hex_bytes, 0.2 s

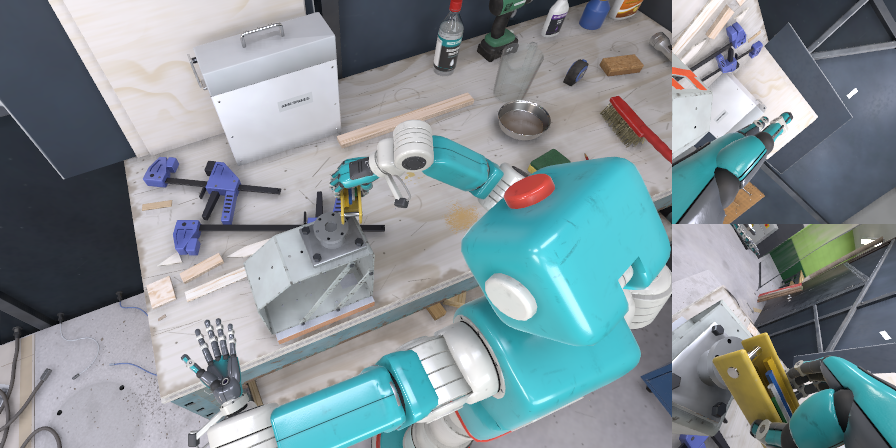R -9 598 449, -14 97 20, -99 -13 -6, 31, tips 10 9 82, 14 50 83, 2 50 83, -9 51 80, -18 46 72. L -245 613 174, -36 -88 32, 23 -41 -88, 32, tips 46 -58 57, 23 -96 62, 4 -103 65, -15 -98 62, -33 -81 54. Camera 2014, -5 84 54, 100 6 0

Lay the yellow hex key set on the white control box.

8858D38297E481177ABFA8008008008008008008008008008008008008008008008008008008008008007DD800800800800800800800800800800800800800800800
